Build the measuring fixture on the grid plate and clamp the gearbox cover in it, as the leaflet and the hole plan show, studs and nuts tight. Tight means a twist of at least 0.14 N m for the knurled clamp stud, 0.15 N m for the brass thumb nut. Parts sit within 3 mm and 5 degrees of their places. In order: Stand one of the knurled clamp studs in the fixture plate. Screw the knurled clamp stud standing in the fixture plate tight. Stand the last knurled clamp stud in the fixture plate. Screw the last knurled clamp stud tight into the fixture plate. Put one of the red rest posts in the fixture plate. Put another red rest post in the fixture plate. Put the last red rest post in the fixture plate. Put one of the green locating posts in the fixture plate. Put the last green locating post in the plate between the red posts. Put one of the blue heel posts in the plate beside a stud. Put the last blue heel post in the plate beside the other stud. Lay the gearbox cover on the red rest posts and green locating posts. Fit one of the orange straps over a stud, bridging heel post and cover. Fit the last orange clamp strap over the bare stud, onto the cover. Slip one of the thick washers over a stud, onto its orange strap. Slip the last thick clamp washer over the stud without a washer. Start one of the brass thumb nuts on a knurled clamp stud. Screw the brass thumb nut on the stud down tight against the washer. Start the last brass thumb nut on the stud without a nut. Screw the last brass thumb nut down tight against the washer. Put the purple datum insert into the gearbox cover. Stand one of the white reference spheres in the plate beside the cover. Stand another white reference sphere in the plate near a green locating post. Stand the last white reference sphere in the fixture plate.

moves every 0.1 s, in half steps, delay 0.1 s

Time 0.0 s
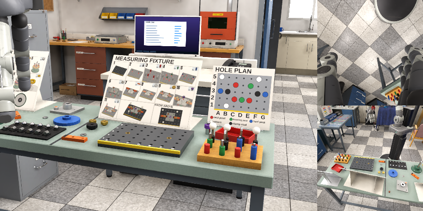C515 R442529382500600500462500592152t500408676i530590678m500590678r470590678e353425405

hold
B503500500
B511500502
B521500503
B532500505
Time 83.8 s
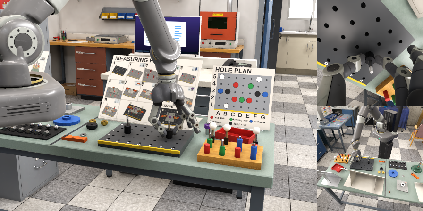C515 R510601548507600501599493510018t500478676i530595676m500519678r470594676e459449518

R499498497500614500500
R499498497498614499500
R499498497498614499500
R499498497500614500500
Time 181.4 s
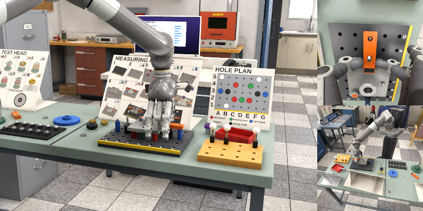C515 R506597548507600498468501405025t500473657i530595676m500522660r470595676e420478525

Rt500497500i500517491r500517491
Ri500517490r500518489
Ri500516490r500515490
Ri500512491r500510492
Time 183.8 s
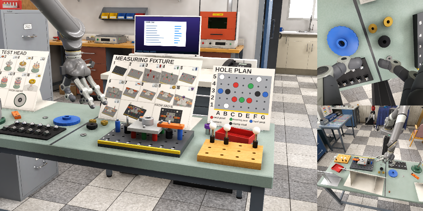C515 R413587592503600502584499446034t500470658i530625657m500527660r470625657e373456522

R382498562499444501500
R380500562499446501500
R375500563499446501500
R374500562499446501500
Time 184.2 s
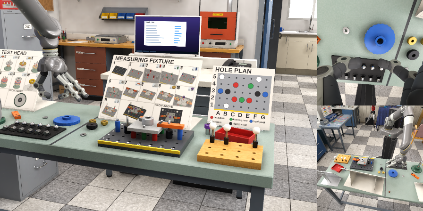C515 R386587606502600501599498486034t500470658i530625657m500527660r470625657e366462526

R377500559500448500500
R378498558500448500500
R382508559500450500500
R390528558500460500500
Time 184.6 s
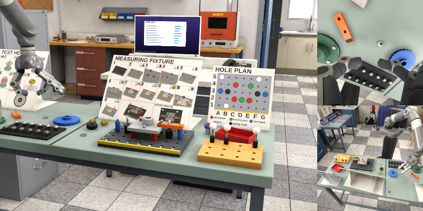C515 R358586619502600500596498527034t500470658i530625657m500527660r470625657e357474531

R410554547500472500500
R444576531501486501500
R474574513501494501500
R493552504
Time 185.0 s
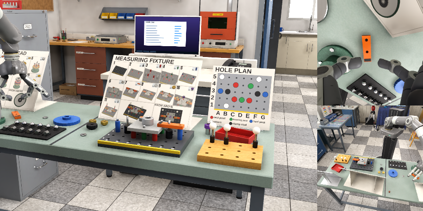C515 R341599628502600500590498544034t500470658i530625657m500527660r470625657e352493538

R500528500
R501512499
hold
hold
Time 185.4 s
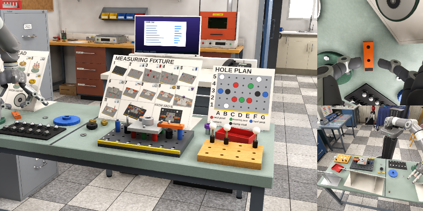C515 R341605628502600500589498545034t500470658i530625657m500527660r470625657e352495538

hold
R500508497
R499518496
R499530496
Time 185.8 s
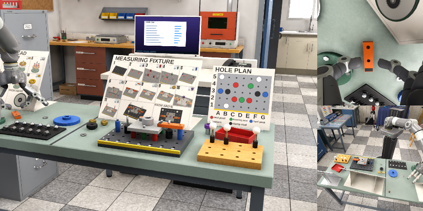C515 R341606628502600500590498544034t500470658i530625657m500527660r470625657e352496538

R500534497
R501528499501498501500
R501518499
R501508499
